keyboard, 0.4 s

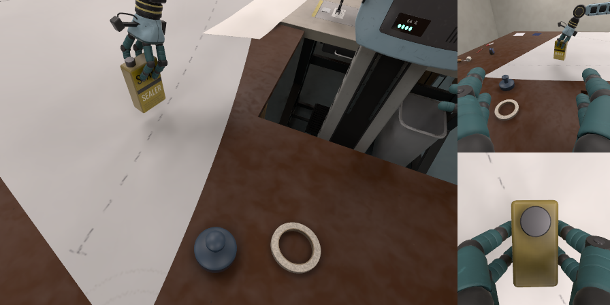R -207 442 587, -24 92 -30, -76 1 65, 38, tips 19 -26 130, 19 28 131, -19 28 131, -19 -26 131. L 390 302 291, -98 13 15, 16 5 99, 112, tips 19 66 131, 19 -66 131, -19 -66 131, -19 66 131. Camera 1363, 3 80 60, 100 -4 0

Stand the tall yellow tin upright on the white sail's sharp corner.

R> a14 f37 w8 e3 x15
